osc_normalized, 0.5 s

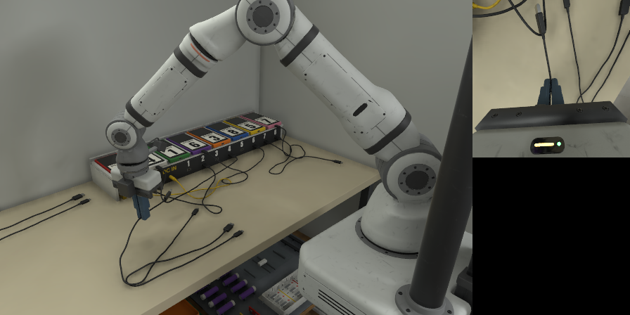R 506 358 72, 3 -9 -100, -93 -36 0, 2. Base. Camera -250 708 600, 69 -58 -43, -65 -76 0

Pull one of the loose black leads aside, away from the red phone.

[0.003, 0.081, 0.001, 0.007, -0.007, -0.033, 1.00, 0.000, 0.000, 0.000]
